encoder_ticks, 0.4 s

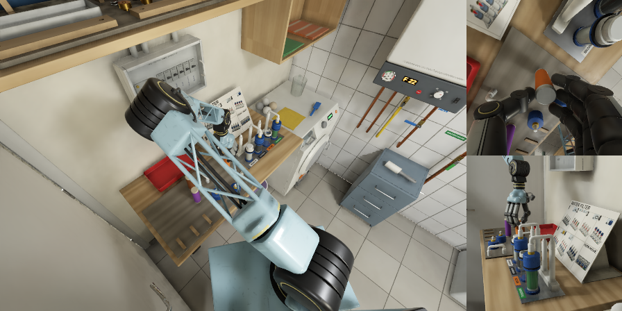R joints -43 63 -46 100 56 45 82, 715 97 159, -3 -8 -100, -39 -92 8, 34, tips 0 -27 175, 30 20 177, 0 30 179, -30 20 177. Torso joints 779. Camera 14 189 1044, 61 -12 -78, -19 -98 0
1559,2767,1521,3191,2689,2563,2977,34,0,-27,175,30,20,177,0,30,179,-30,20,177,779

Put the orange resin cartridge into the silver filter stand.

1560,2762,1515,3190,2681,2570,2978,19,0,-20,172,30,20,177,0,19,176,-30,20,177,779
